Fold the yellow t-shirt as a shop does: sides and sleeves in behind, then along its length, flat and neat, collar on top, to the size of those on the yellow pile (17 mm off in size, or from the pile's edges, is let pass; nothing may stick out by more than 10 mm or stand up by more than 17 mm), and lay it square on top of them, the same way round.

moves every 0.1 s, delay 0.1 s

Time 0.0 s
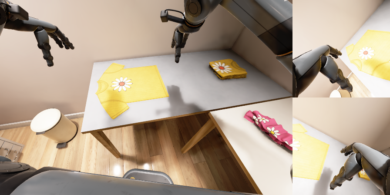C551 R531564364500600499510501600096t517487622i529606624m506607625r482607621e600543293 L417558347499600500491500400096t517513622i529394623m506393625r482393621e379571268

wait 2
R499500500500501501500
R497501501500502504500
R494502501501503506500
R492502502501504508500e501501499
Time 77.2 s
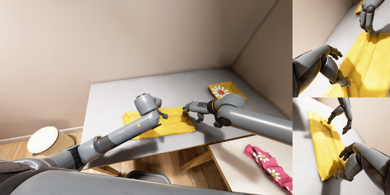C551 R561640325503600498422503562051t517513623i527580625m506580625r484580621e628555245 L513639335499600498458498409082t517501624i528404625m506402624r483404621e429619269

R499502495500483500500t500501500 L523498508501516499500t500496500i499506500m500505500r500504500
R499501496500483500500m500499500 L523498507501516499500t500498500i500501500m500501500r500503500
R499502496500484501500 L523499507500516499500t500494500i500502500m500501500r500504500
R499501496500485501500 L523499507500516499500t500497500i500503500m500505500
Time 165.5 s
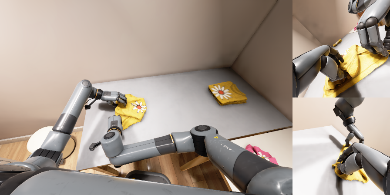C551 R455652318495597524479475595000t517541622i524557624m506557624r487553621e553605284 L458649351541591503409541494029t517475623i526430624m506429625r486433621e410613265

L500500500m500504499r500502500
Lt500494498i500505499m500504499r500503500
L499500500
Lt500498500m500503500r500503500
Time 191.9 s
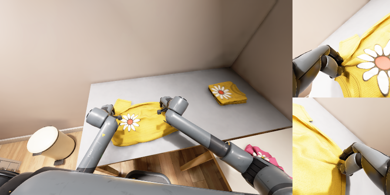C551 R526654349499600502480498598002t518541621i525559624m506559623r487556621e594610258 L446654334499600502519502402000t518458621i524442623m506441623r487444621e428622224

Ri500494498m500497500 Lm500503499r500501500
Rr500499500
R500500500t501508497i499493498 L500500500
R500497500m500497499 L500497500i499507498
R500494501r500499500 L500494501
R500492501 L499491501t501493497r500501500
R500489501i499493498m500497499 L499489501t501492497m500503500
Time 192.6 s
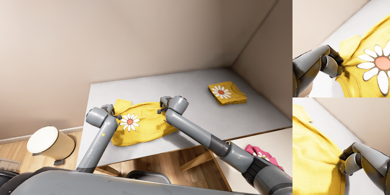C551 R527653349499600502480498598001t518541621i525558624m506558624r487555621e594610258 L446653334499600502519502402000t518459621i524443624m506441623r487445621e428622224

R500487502 L499487501
R500485503t501509497r500499500 L499484502
R500483504m500497499 L498482503501500500500m500503499r500501500
R500480505501500500500i499492498 L498480504t501491497
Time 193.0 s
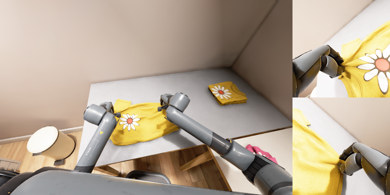C551 R527648350499600502480498598001t518541621i524558624m506558624r487554621e594609260 L446648334499600502519502402000t518459621i524443624m506442624r487446621e428622226

R501477506 L497478505501500500500
R502475507501500500500t501510497m500496499 L496475506501500500500i499507498m500503499
R501473508502500500500i499492497r500499500 L496472506501500500500
R501478507 L497478504
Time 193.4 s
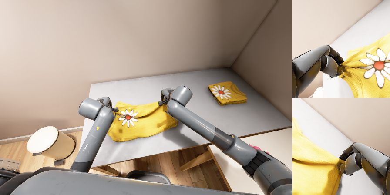C551 R527638353499600504480496598001t518540622i524557625m506557624r487554621e595607263 L444638337499600504520504402000t518459621i524443624m506442624r487446621e428623231

R500489503t501511496i499491497m500496498r500498500 L499490502m500504499r500501500
hold
Lt501490497
Rm500496498 Li499508497
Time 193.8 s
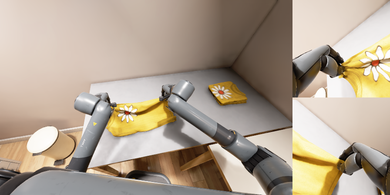C551 R527632354499600505480495598000t518540622i524557625m506557624r487552621e595605265 L444632338499600504520504402000t518459622i524443624m506443624r487447621e427623234

Rt501512496
Lt501490496i499509497m500504498r500501500
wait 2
Rm500495498 L500499500501500500500
R500498501 L499497501t501489496
R501488504501499500500 L499488504501501501500
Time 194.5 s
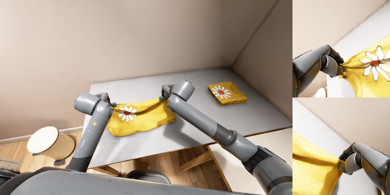C551 R527632354499600505480495598000t518541622i524558625m506557624r487552621e595605265 L444632338499600505520505402000t518459622i524443624m506443624r487448621e427623234

R501476508503499501500 L498477508502502501500
R500471511503498501500e503490512 L498471510503502500500
R500472512503498501500e503489513 L497471511504502500500
R500472512503498501500 L497471511504502501500
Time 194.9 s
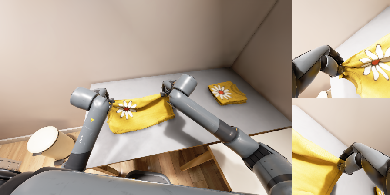C551 R527624358498600508479492597000t518541622i524558625m506556624r487552621e595603268 L443624341499600508517508402000t518459622i524443624m506443624r487448621e427624240

R500472512503498501500 L497472511503502501500
R500472512503498500500 L497473512503502501500
R500473512503499500500 L498473513503502500500
R500474513503499501500 L497473513503501500500
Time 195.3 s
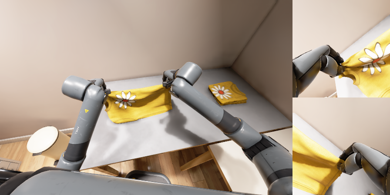C551 R527612363497599512476487596000t518541622i524558625m506556624r487552621e595599274 L441612346498599513514513402000t518459622i524443624m506443624r487448621e425623250

R499475514503498501500 L497474513503501500500
R499475514 L497475513502501501500
R499475514503499501500 L497476513502502501500
R499476514503499501500 L497476513503502500500
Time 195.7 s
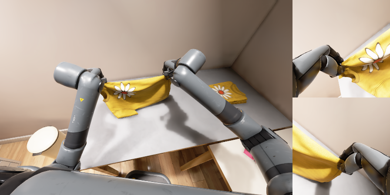C551 R527601369496599516474483595000t518541622i524558625m506556624r487552621e594594280 L440601352498599517513517402000t518459622i524443624m506443624r487448621e425621261

R499477514502499500500 L497476514503501500500
R499477515502499500500 L497476514502501500500
R499478515502498501500 L496477515502501500500
R499478516502499501500 L496478515502501501500
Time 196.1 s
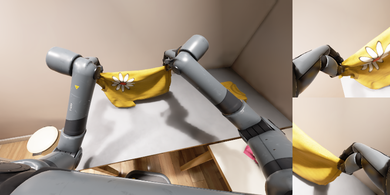C551 R526591376495598519473480594000t518541622i524558625m506556624r487552621e592590285 L439591358498598520510520403000t518459622i524443624m506443624r487448621e425617272

R499478516503499501500 L497478516503501501500
R499478516 L497479516503501500500
R499479516502499500500 L496479516502501500500
R498479517502499500500 L496479516502501500500
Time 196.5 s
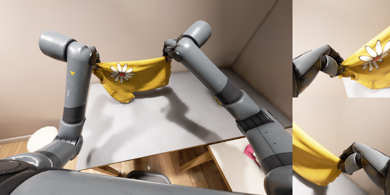C551 R525582383493597522471477593000t518541622i524558625m506556624r487552621e589584291 L437582365498597523509523403000t518459622i524443624m506443624r487448621e424612281

R498480518502499501500 L496480517502501500500
R498480519502499501500 L496480518502501500500
R498480518502499501500 L496480518502501500500
R498481518502499500500 L496480518
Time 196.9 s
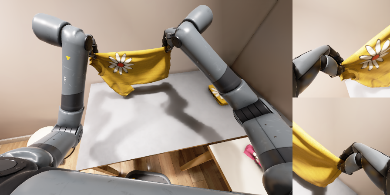C551 R524573391492597524470475592000t518541622i524558625m506556624r487552621e585578296 L436573373498597525507525404000t518459622i524443624m506443624r487448621e424605290

R498481519502500500500 L496481518502500500500
R497482520502500501500 L496482519503501500500
R497482520502499501500 L496482520
R498483520502499500500 L496483520
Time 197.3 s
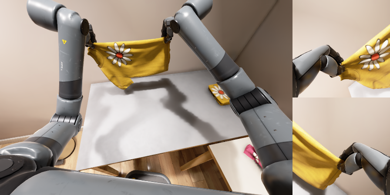C551 R523565399491596526469472591000t518541622i524558625m506556624r487552621e580571301 L434565381498596528506528404000t518459622i524443624m506443624r487448621e424598297

R497484519 L496484518502500500500
R498490511501500500500 L498490511
hold
hold
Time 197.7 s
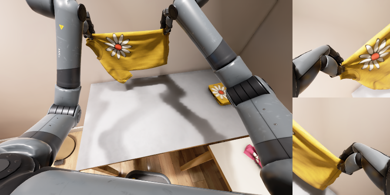C551 R522559406491596527468471590000t518541622i524558625m506556624r487552621e575564304 L433559389499596529506529405000t518459622i524443624m506443624r487448621e424592302

hold
R501500500
hold
hold
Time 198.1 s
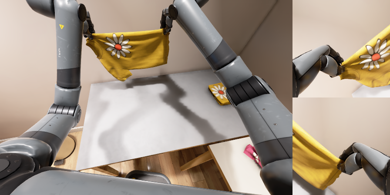C551 R522559407490596528468471590000t518541622i524558625m506556624r487552621e575564304 L433559389498595530506530405000t518459622i524443624m506443624r487448621e424592302

hold
hold
hold
hold
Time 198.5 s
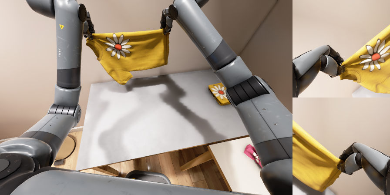C551 R522559407490596528468471590000t518541622i524558625m506556624r487552621e575564304 L433559389498595530506530405000t518459622i524443624m506443624r487448621e424592302

hold
hold
hold
hold
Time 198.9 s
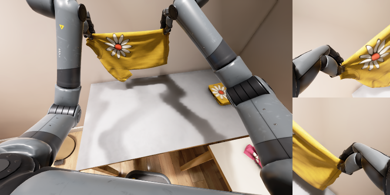C551 R522559407490596528468471590000t518541622i524558625m506556624r487552621e575564304 L433559389498595530506530405000t518459622i524443624m506443624r487448621e424592302

hold
hold
hold
hold
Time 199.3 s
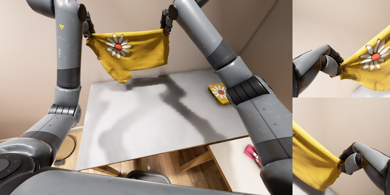C551 R522559407490596528468471590000t518541622i524558625m506556624r487552621e575564304 L433559389498595530506530405000t518459622i524443624m506443624r487448621e424592302

hold
hold
hold
hold
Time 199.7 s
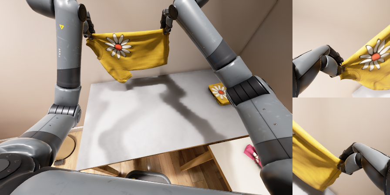C551 R522559407490596528468471590000t518541622i524558625m506556624r487552621e575564304 L433559389498595530506530405000t518459622i524443624m506443624r487448621e424592302

hold
hold
hold
hold
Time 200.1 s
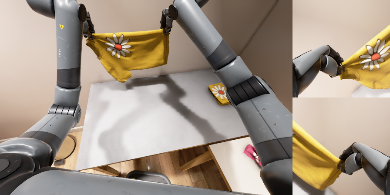C551 R522559407490596528468471590000t518541622i524558625m506556624r487552621e575564304 L433559389498595530506530405000t518459622i524443624m506443624r487448621e424592302

hold
hold
hold
hold
R505500507502500501500 L504500507
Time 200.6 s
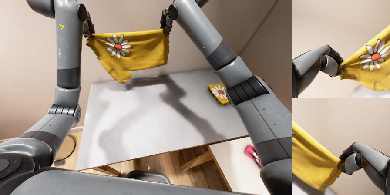C551 R522559407490596528468471590000t518541622i524558625m506556624r487552621e575564304 L433559389498595530506530405000t518459622i524443624m506443624r487448621e424592302

R509501514503500501500 L509500515
R511502516503500501500 L511501517
R511502514504500501500 L511502515
R510503511504500501500 L510503511
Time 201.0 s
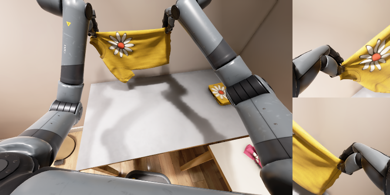C551 R525559412489594531469467589000t518541622i524558625m506556624r487552621e575564304 L436559395498596530506530405000t518459622i524443624m506443624r487448621e425590304

R509504509503500501500 L509503509
R509504508503500501500 L508504508
R509505507503500501500 L508505507
R509506506 L507506506
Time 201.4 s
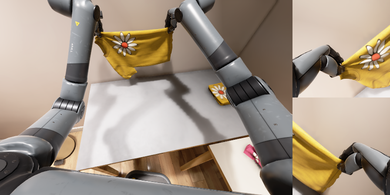C551 R529561417488592536469462587000t518541622i524558625m506556624r487552621e575565304 L440561399498595530506530405000t518459622i524443624m506443624r487448621e428589305

R508506505502500501500r500499500 L507506505
R507506503 L506506503
R507507502 L505507502
R507507502501500500500 L504508502
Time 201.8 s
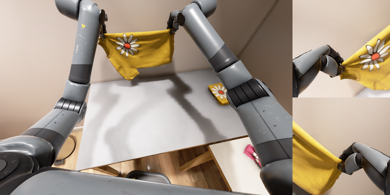C551 R532564419487592538470460586000t518541622i524558625m506556624r487551621e576566303 L443564401498595530505530405000t518459622i524443624m506443624r487448621e429590305

R507508501 L504508501
R506511499e508505496 L504511498
R506514495 L503513494
R506517486499501500500 L504517485499501500500e495514488
